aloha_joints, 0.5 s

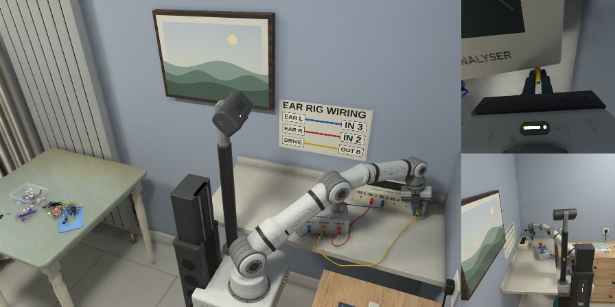R joints -45 55 45 -9 72 -42, 614 511 45, 21 0 -98, 98 0 21, 11. Torso joints 367. Base. Camera 472 -897 1144, -38 76 -53, 91 41 -6
[-0.789, 0.955, 0.784, -0.157, 1.254, -0.740, 0.10, 0.367, 0.000, 0.000, 0.000]

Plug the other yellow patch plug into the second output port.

[-0.787, 0.961, 0.769, -0.156, 1.262, -0.743, 0.00, 0.367, 0.000, 0.000, 0.000]
